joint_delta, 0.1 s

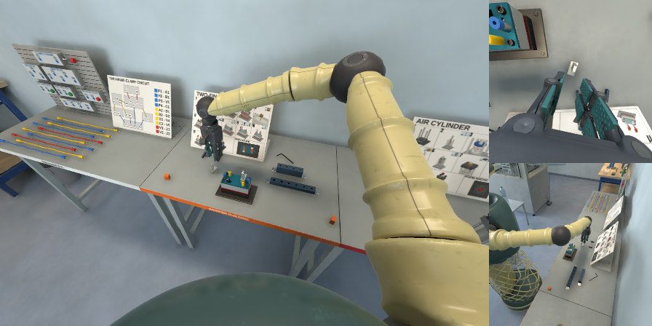R joints 106 15 60 87 108 66 -73, 795 59 108, 1 0 -100, 68 73 1, 30. Torso joints 704. Base. Head -6 45. Camera 131 -9 705, 70 -7 -71, -11 -99 0

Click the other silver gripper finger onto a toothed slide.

R494498499498501499500493 B500500500
